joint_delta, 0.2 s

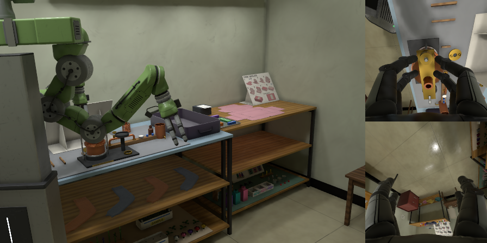R joints 87 -35 80 91 114 156 22, 105 -570 1068, 3 -34 -94, 100 8 0, 126, tips 18 -74 147, 18 74 147, -18 74 147, -18 -74 147. L joints -27 25 52 37 118 151 -7, 561 -45 1024, 0 0 -100, 88 47 0, 34, tips 18 25 147, 18 -25 146, -18 -25 146, -18 24 146. Torso joints 756. Base. Camera -1118 -595 1454, 96 1 -26, 0 -100 -4

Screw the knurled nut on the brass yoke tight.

R500498506496497503498500t500500500i500500500m500500500r500500500 L509516483501495505781501t500500500i500500500m500500500r500500500 T498
